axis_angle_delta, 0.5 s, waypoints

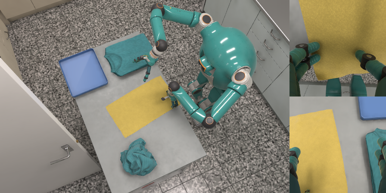R 582 -114 260, 61 0 -79, -1 -100 -1, 126, tips 0 -75 146, 12 74 146, -12 74 146. L 438 80 18, 0 0 -100, -1 -100 0, 60, tips 0 39 145, 12 -38 147, -12 -38 147. Base. Camera 909 681 1794, -16 -37 -92, -91 42 -1

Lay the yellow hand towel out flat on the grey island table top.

right position: 0.0 0.0 0.0; thumb: 0.0 -0.1 0.0; index: 0.0 0.0 0.0; middle: 0.0 0.0 0.0
left position: -1.0 0.0 -0.1; rotation: -0.62 0.77 0.15 0.2; gripper: 6.0; thumb: 0.0 0.0 0.0; index: 0.0 0.0 0.0; middle: 0.0 0.0 0.0
base: 0.0 0.0 0.0
